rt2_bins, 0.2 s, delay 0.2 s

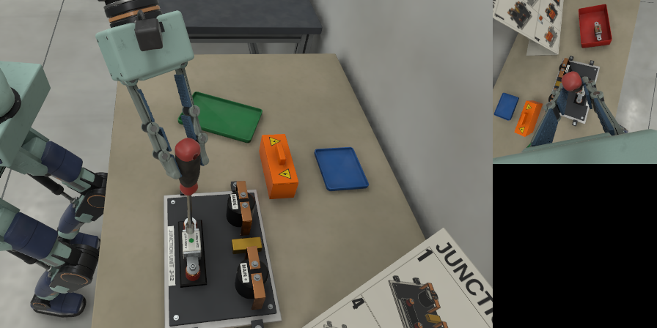R 505 -280 268, 33 -44 -83, -79 -61 2, 32. Camera 555 -620 674, 7 63 -77, 100 0 9

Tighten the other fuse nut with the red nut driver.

0 128 122 128 126 127 152 254
